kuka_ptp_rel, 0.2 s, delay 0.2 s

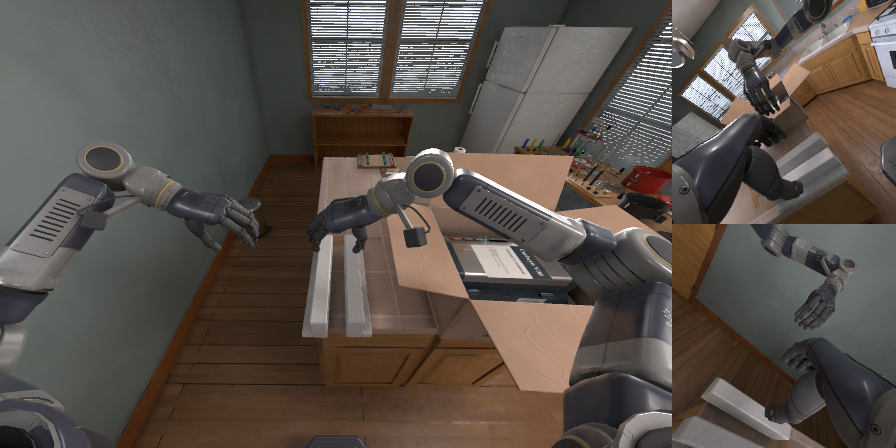R joints 37 90 -73 98 108 -63 -33, 449 7 1316, 16 14 -98, 0 99 14, 70, tips 15 4 124, 21 89 126, 4 89 125, -13 89 122, -28 92 108. L joints 61 80 -64 81 126 -95 -65, 450 230 1322, 1 -28 -96, 6 96 -28, 70, tips 15 -4 124, 21 -89 125, 4 -89 125, -12 -90 121, -28 -91 108. Torso joints 805. Base. Head 0 41. Camera 119 11 1674, 75 0 -66, 0 -100 1

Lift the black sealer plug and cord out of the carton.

R: PTP_REL {A1 -0.29, A2 0.11, A3 -0.09, A4 -0.12, A5 -0.10, A6 0.08, A7 0.19}
R: GRIP(69.9)
L: PTP_REL {A1 0.10, A2 -0.06, A3 0.02, A4 -0.20, A5 0.03, A6 -0.19, A7 -0.23}
L: GRIP(70.8)
SET_base({forward -1.0, left -44.6, turn_left -0.24})
